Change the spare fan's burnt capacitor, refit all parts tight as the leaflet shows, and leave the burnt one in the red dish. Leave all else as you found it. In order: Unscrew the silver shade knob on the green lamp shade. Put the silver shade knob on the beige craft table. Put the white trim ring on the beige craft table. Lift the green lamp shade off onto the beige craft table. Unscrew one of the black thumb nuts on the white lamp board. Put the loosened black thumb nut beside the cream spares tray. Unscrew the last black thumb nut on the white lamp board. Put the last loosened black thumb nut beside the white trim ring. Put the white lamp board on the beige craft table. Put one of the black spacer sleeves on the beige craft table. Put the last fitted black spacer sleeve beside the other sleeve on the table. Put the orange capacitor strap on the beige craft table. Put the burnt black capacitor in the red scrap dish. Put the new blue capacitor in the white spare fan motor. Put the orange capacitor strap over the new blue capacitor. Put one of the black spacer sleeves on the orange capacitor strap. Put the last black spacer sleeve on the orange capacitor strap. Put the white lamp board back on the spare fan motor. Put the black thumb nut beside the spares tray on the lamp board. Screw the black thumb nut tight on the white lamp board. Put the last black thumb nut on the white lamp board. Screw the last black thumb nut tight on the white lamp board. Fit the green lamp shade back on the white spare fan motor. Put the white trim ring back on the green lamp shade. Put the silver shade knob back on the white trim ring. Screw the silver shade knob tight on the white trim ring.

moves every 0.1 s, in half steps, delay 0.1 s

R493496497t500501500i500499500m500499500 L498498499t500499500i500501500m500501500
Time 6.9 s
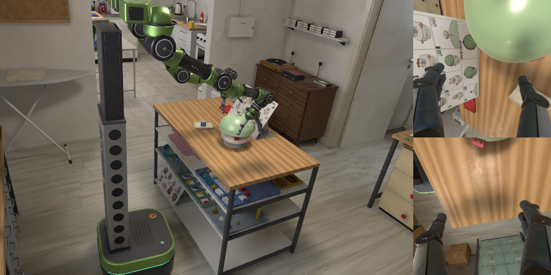C527 R583713695500600500593500537126t500425646i512574647m488574647e526627664 L562713790545588518419548467126t500575645i512426647m488426647e471651753

R502500490501506494500t500509500i500491500m500491500 L520472494502508495500t500491500i500509500m500509500
R520506480498518486500t500512500i500488500m500488500 L555430485505522485500t500488500i500512500m500512500
R534512469497530477500t500511500i500489500m500489500 L589386476508536473500t500489500i500511500m500511500
R546512461498538471500t500510499i500490499m500490499 L606354468510546467500t500489500i500511500m500511500
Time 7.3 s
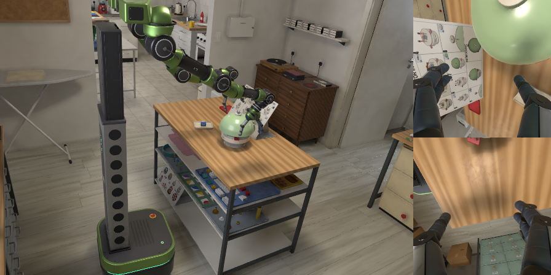C527 R585714694504600499595496532111t500435646i512563647m488563647e525629664 L567707789549586516419552473112t500565646i512436647m488436647e472650753

R549514454497544468500t500511500i500489500m500489500 L603354456513552466500t500489500i500511500m500511500
R551512448498550466500t500511500i500489500m500489500 L591368442513556471500t500489500i500511500m500511500
R549508445498554464500t500512500i500488500m500488500 L569402428512560477500t500489500i500511500m500511500
R546506442501558463500t500505500i500497500m500497500 L548436416512564483500t500497500i500502500m500502500
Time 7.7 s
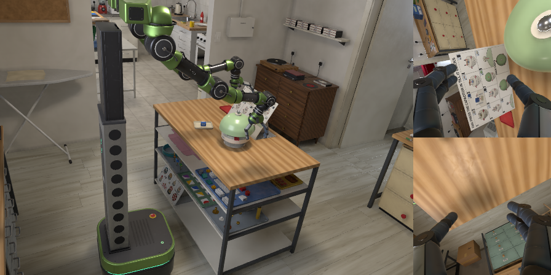C527 R594717687520598494598480509086t500448646i512551647m488551647e522636658 L584685781566575504425566499086t500553646i512449647m488449647e478645752

R543502438501560463500t500517499i500487500m500487500 L532460407512566488500t500484499i500512500m500512500
R539496432503564464500t500502500i500498500m500498500 L522474402513568490500t500499500i500501500m500501500
R534492428505566465500t500515498i500487499m500487499 L515480397513570490500t500485498i500512499m500512499
R527488424508570466500t500495500i500502500m500502500 L511482397515572491500t500503500i500499500m500499500
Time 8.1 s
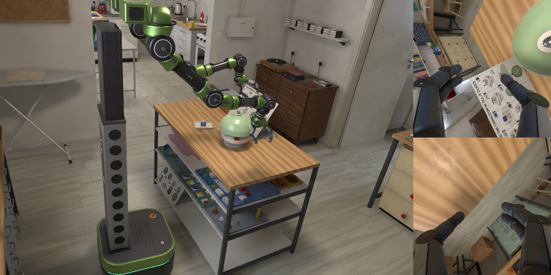C527 R602717677535592485590462477066t500459646i512542647m488542647e517645652 L590679767569571485435570529069t500543646i512456647m488456647e480644748

R519484423511572465500i500503500m500503500 L505482395517576492500
R511480422515574467500 L500484397518576493500i500496500m500496500
R503476420516576468500 L495484397518578493500
R495472419520576470500 L489486401520578494500
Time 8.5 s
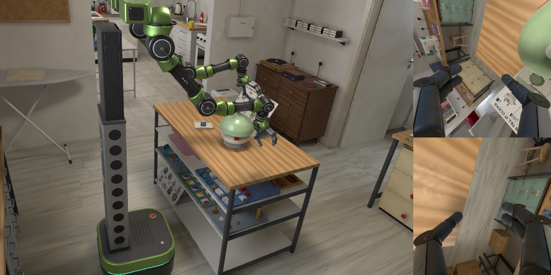C527 R605715664544586474565450443071t500455646i512543647m488543647e510654645 L591676750561571464456568558071t500544646i512456647m488456647e481644744

R487468422524578471500 L486486404522578495500
R479464425526578472500 L480488408522578495500
R470462430530576472500 L475490412524578495500
R464458434534576473500 L474492416525580494500
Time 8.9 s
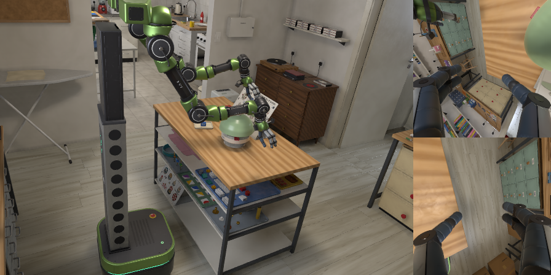C527 R603710651544583466527452417072t500455646i512544647m488544647e500662638 L589674734544574450487561578072t500545646i512456647m488456647e482644739

R456454437537574475500 L471494422527578494500
R452452441539572476500 L471494428527578492500
R445448447543568477500 L469494436529576493500
R442446454545566476500 L469496442529576493500
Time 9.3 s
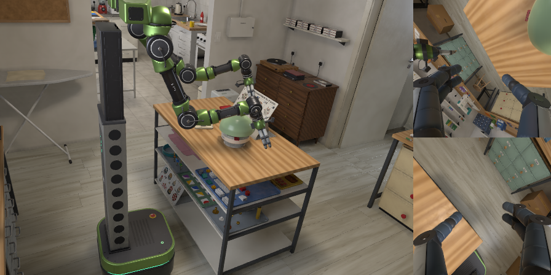C527 R597703641541584466485469406072t500455646i512544647m488544647e488668632 L584674721524581446525549584072t500545646i512456647m488456647e482644733

R439440460547564477500 L471496448531574494500
R437436465549560478500 L473496453531572494500
R437430470551556479500 L475494458531570494500
R436428476551552479500 L477492463531566494500
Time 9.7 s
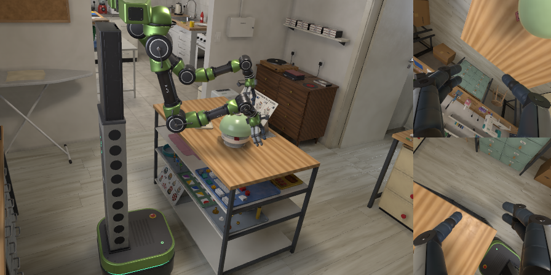C527 R587694635541587474451498413072t500455646i512544647m488544647e475673629 L580674713506589454559534574072t500545646i512456647m488456647e482644728

R436424482551548479500 L479492469531564494500
R434422486551544479500 L482492472531562494500
R434418490551538479500 L485492476531560494500
R437416494550534481500 L487490479529556493500
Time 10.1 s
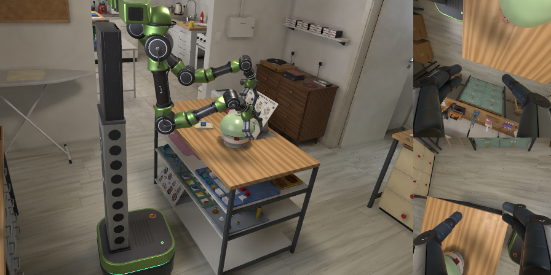C527 R578682632546588488432527432072t500455646i512544647m488544647e463675627 L577673708496595470582521553072t500545646i512456647m488456647e482644724

R440416497548532480500 L489488480529552493500
R443418501548528482500 L492488483529550493500
R445420502545524483500 L494488484527546494500
R448422503542520484500 L495488487524542495500
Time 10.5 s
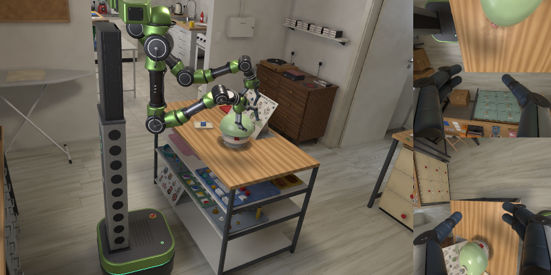C527 R569670632555584502426550455072t500455646i512544647m488544647e452676627 L575671705493599488595511529072t500545646i512456647m488456647e482644720

R456438505532516486500 L498490490519534496500
R472460505 L498492495
R486480502
hold
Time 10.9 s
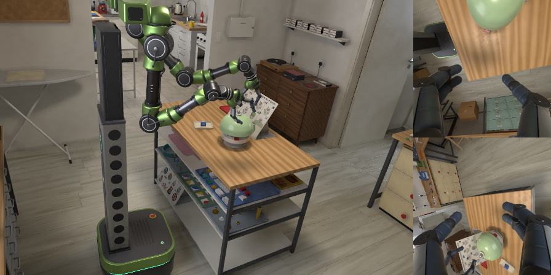C527 R563660633561578511427561470072t500455646i512544647m488544647e444675628 L575670704494600499599506513072t500545646i512456647m488456647e481644717

hold
hold
hold
hold
R495498502 L495498502
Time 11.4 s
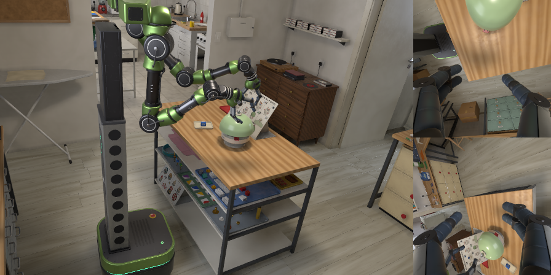C527 R563660633561578511427562471072t500455646i512544647m488544647e444675628 L575670703494600499599506513072t500545646i512456647m488456647e481644717

R492498503 L492496503
hold
hold
L495498502
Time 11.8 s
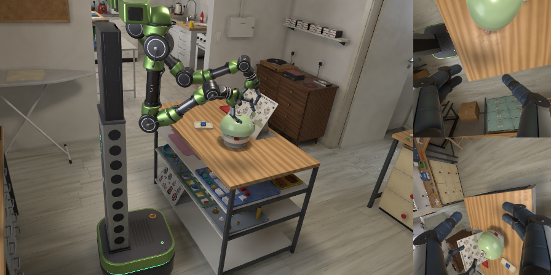C527 R562660633561578511427562471072t500455646i512544647m488544647e444675628 L575670704494600499599506513072t500545646i512456647m488456647e481644717

hold
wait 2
B502498507
B505495521
B510492538
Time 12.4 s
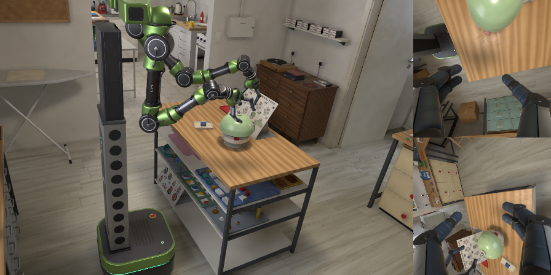C527 R563660635561578512427562470072t500455646i512544647m488544647e444675628 L574670706494600499599506514072t500545646i512456647m488456647e481644717

B514489552
B517487562
B518486567
B518486567
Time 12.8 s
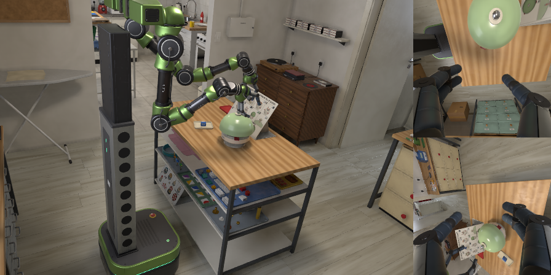C527 R575660657558578522433562459072t500455646i512544647m488544647e457675631 L575670729494600498595506530072t500545646i512456647m488456647e480644724

B516487562
B513489552
B510492539
B506496522
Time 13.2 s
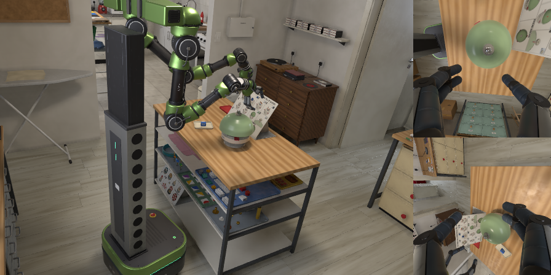C527 R583660683554578531441561448072t500455646i512544647m488544647e472675637 L571670753494600497589506546072t500545646i512456647m488456647e478644733

hold
hold
hold
hold
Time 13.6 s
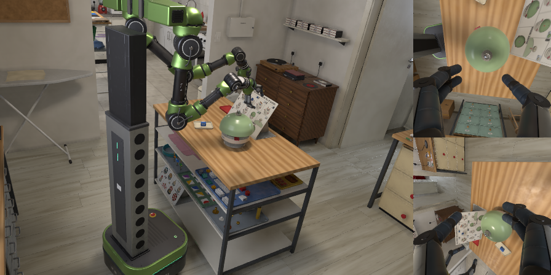C527 R583660687553578533442562446072t500455646i512544647m488544647e475675639 L569670757494600497588506548072t500545646i512456647m488456647e477644735

hold
hold
hold
hold
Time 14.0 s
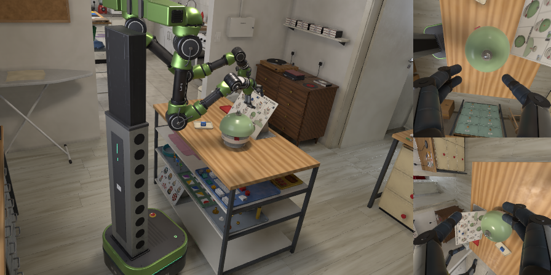C527 R584660686553578533442562446072t500455646i512544647m488544647e475675639 L570670757494600497588506548072t500545646i512456647m488456647e477644735

hold
hold
R497506500e504508501 L497506500e501506501
R497520500e504522501 L497520500e501520501
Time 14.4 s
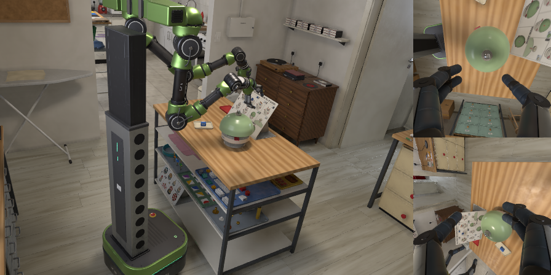C527 R583660686553578533442562446072t500455646i512544647m488544647e475675639 L569670757494600497588506548072t500545646i512456647m488456647e477644735

R497540500e503540500 L497540500e501538501
R497556500e499552499 L497556500e500552500
R497566500e496556499 L497566500e499558501
R497564500e497558500 L497564500e499558501
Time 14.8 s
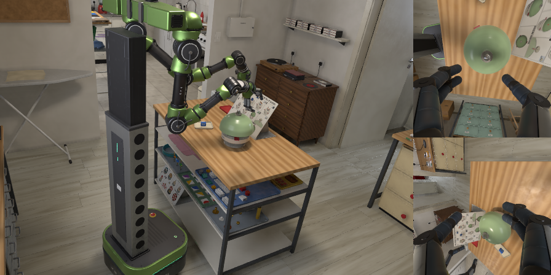C527 R584667686553578533442562446072t500455646i512544647m488544647e474680639 L570677757494600497588506548072t500545646i512456647m488456647e477649735

R497560500e499558499 L496560501e500558500
R497558500e500558500 L494558500e500558500
R497556500e503558500 L496556501e501556501
R497554500e503558500 L497556500e501556501
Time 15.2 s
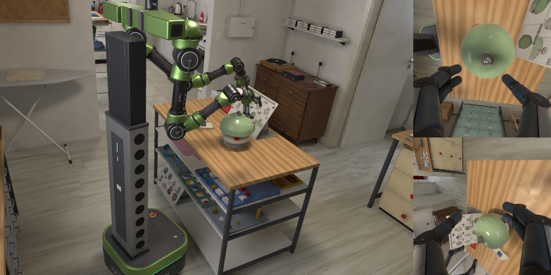C527 R584677686553578533442562446072t500455646i512544647m488544647e474689638 L569687757494600497588506548072t500545646i512456647m488456647e477658735

R497554500e503558500 L497554500e501556501
R497546500e507558501 L497548500e504554501
R496534501e511552503 L496534499e504544501
hold
